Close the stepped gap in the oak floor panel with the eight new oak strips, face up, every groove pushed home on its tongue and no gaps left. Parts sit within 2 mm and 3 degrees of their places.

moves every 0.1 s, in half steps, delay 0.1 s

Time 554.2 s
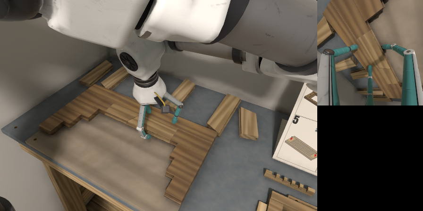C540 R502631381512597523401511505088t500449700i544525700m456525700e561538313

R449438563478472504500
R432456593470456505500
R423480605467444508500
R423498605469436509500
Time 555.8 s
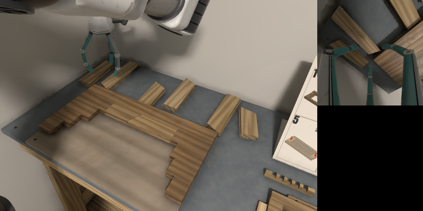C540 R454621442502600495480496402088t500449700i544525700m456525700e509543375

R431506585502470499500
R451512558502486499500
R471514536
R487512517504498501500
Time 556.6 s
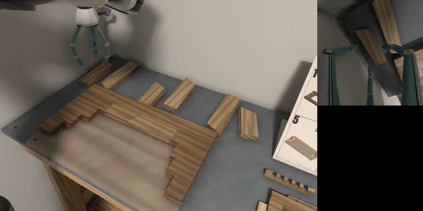C540 R441623460502600497503497400088t500449700i544525700m456525700e483537384

R497524499
R497546499
R497564497
R497564497
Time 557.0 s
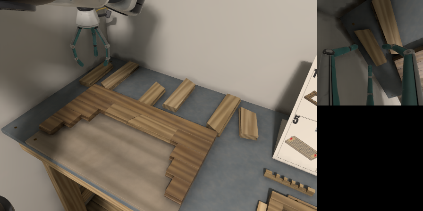C540 R441626460502600498503497400088t500449700i544525700m456525700e482539384

R495554498
R495544498
R496530501
R496522501
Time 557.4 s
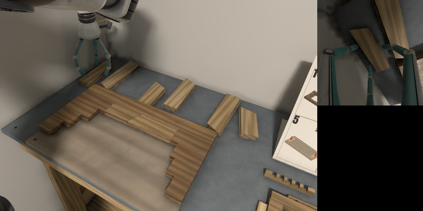C540 R441636460502600497503497400088t500449700i544525700m456525700e478542383

R498514501
hold
hold
hold
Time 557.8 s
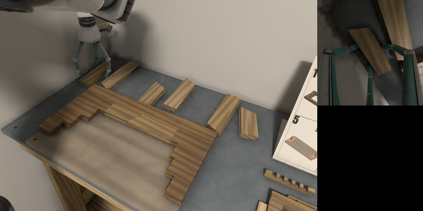C540 R441639460502600498503498400088t500449700i543525700m456525700e476542383

R498500501
Ri500501500
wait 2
Rt500513500i490494500m511494500
Ri488493501
Ri482489498
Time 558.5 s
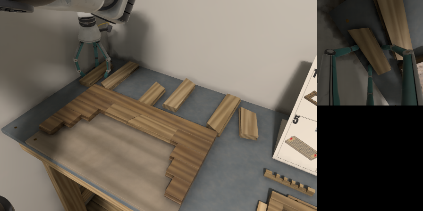C540 R441639460502600498503498400074t500458700i538523700m462522700e476542383

Rt500506500i482489497m505498500
Rt500508499i483489497m507498499
Rt500510498m510499498
Rt500512497m513500497
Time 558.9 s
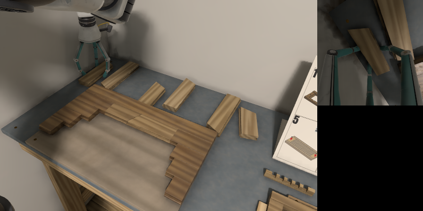C540 R441639460502600498503498400068t500460700i536522700m464518700e476542383

Rt500512497m514501497
Rt500511499m515503498
hold
hold
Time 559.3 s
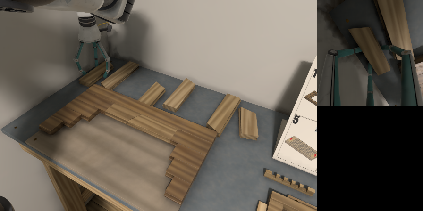C540 R441638460502600498503497400064t500467699i539523701m469519699e476542383

hold
R499480498
R501456496500502500500
R506422481500510500500
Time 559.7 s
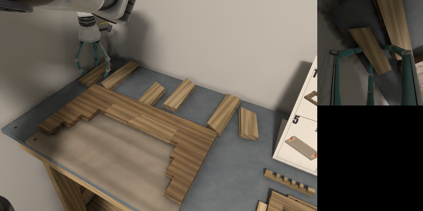C540 R441637460503600498503497400064t500467699i540523701m470520699e477542383

R515408458500524500500
R527424428500542500500
R537456402498558501500
R541486385498568501500
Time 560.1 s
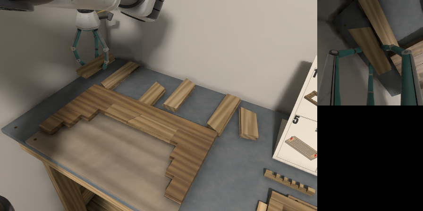C540 R443623452502600498487499401064t500467699i540523701m470520699e492540382

R540500383498572501500
R540504381497574499500
R538506382496574499500
R535506385496574501500
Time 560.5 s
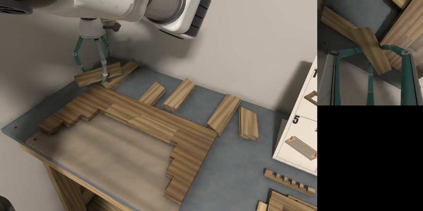C540 R450622432501600498448499415064t500467699i540523701m470520699e512545372

R536506389498572501500
R537504391498572501500e570516436
R537502391497572499500
R539504392498574501500
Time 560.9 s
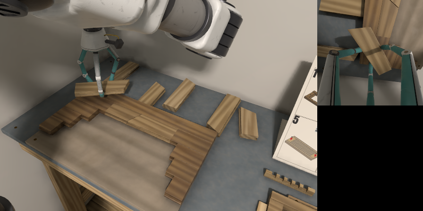C540 R456623413499600497417498444064t500468699i540523701m470520699e526550361

R541506391497572499500
R544510388498570501500
R544510388498564501500
R542512398498550501500
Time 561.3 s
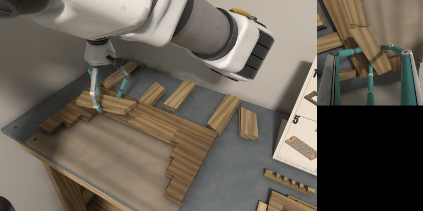C540 R463624394498600498401497484064t500468699i540523701m470520699e537553348

R532514414497534499500
R522518437497518499500
R512522457
R507518478
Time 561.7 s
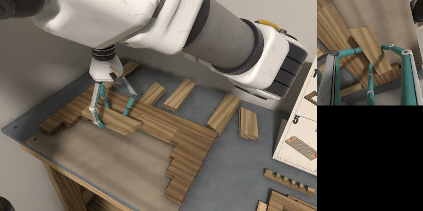C540 R468626381497600498400497504064t500468699i540523701m470520699e545554335

hold
hold
hold
R497500499
R497502499
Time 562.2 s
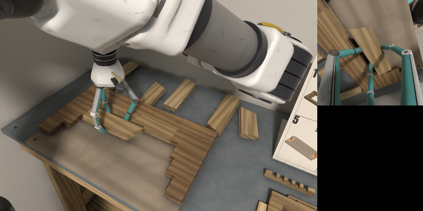C540 R469628379497600497400498504064t500468699i540523701m470520699e546554333

R497508499
R496518499
R497532499
R497538499
R497536499
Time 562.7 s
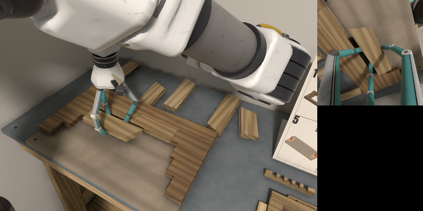C540 R469630379497600497400498504064t500468699i540523701m470520699e545555333

R494526500
R491514503
R489508504
R491504503
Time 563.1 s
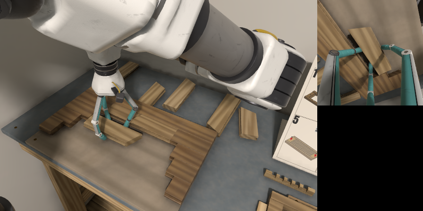C540 R469635379497600497400497504064t500468699i540523701m470520699e544557332

hold
hold
hold
Rt500484500i500502497m486508500
Rt500483500i502505496m484509500
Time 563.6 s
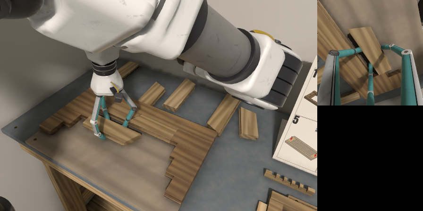C540 R468635379497600497400497504063t500467699i540522701m471520699e544557333

Rt500481500i503506496m483510500
Rt500494500i502503499m493504500
Rt500503500i499498501m502498500
Ri498496503m506495501
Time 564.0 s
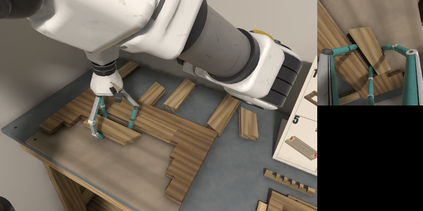C540 R468636379497600497400497504093t500447699i543527697m453530699e543557333

Rt500504500
Rm503497500
hold
hold
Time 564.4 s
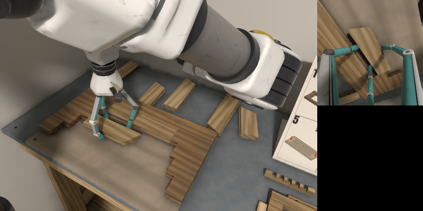C540 R468636379497600497400497504081t500453699i541524700m460524699e543557333

hold
R496494495514500493500
R495488491529500485500
R491484488539500477500
R495484491539500477500
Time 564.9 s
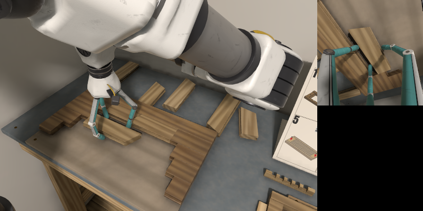C540 R468634379502600507400502504081t500453699i541524700m460524699e544557333

R499488503530500483500
R505494515517500489500
R509500524i499499499e509480514
R509502531i498499499
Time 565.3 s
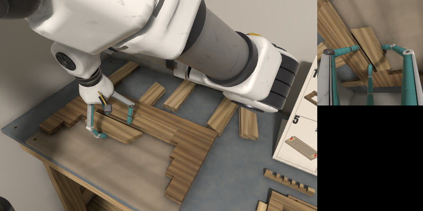C540 R469632382511597523401511505082t500453699i541524700m460524699e543558332

R508502527
R506500523i498499500
R503500514i498500501
Ri495498501
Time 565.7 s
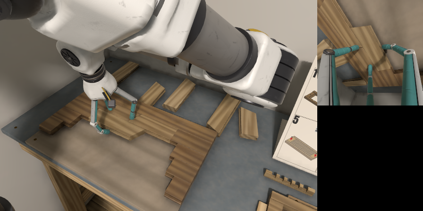C540 R470632386512597523401511504083t500453699i544525699m460524699e543557334

Ri490497501
Ri485494500
Ri481493499
R498502501t500497500i499500499m497501500
R494500494
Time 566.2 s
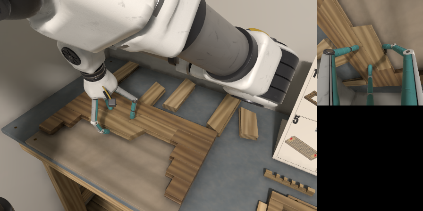C540 R470632386512597522401511504084t500453699i544525700m460524699e543557334

R488494483
R486476479
R495454485501502502500
R532436495494510506500
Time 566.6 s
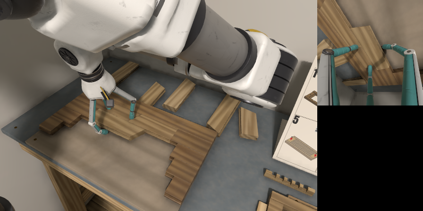C540 R469631384512597523401511505087t500450699i544525699m457525699e543557334

R574434499486518514500
R616454503477532519500e586404437
R637480508473544525500e583404423
R650496514472554523500e570410423
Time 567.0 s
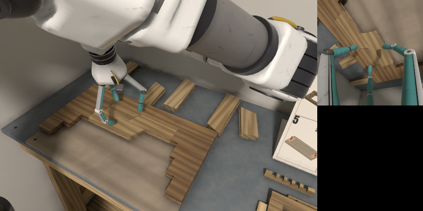C540 R479620383507598516401505513087t500450699i544525699m457525699e551549329

R653498517476558522500
R657498511484560514500
R656504503492560507500
R655506499498560501500
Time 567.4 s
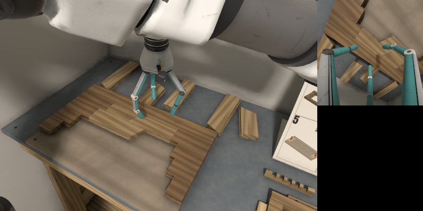C540 R504619385497600500410497544087t500450699i544525699m457525699e561536316

R652504498500560500500
R651502500500560500500
R652502502500560500500
R653504506501560497500
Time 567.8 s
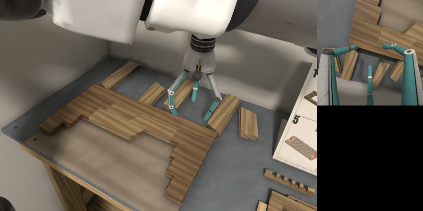C540 R531620385496600500432497573087t500450699i544525699m457525699e566527306

R654506508501558497500
R651508511501554497500
R643508512500546500500
R625508510499532498500
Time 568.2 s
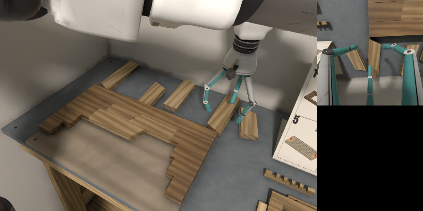C540 R557621387496600501461497592087t500450699i544525699m457525699e567523302

R601508504501520497500
R570512500
R542514499501504497500
R519512499
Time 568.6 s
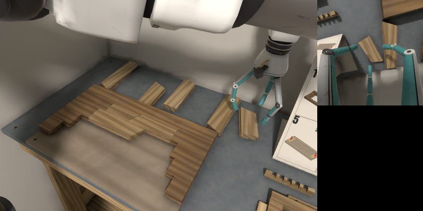C540 R577622389496600502476497597087t500450699i544525699m457525699e567524303

hold
hold
hold
hold
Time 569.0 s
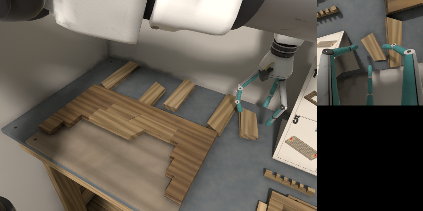C540 R580624389497600502476498597087t500450699i544525699m457525699e567525304

hold
R495522504
R495544510
R493562511
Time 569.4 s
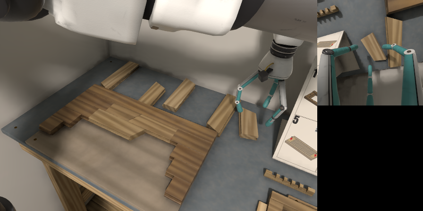C540 R579625390497600502476498597087t500450699i544525699m457525699e567525304

R495564510
R495554504
R496540501
R497528499
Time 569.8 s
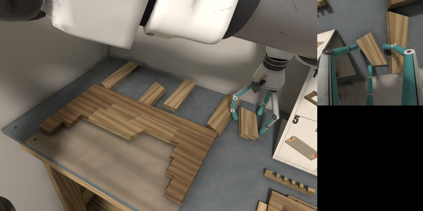C540 R579635391497600502476498597087t500450699i544525699m457525699e564532308

R499518498
R499512498
hold
hold
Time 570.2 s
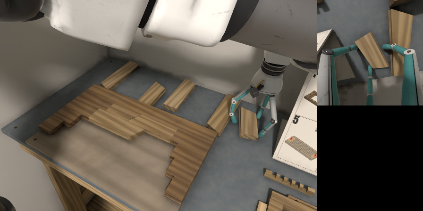C540 R579638391497600502476498597087t500450699i544525699m457525699e564534309

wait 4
R499498498
hold
hold
hold
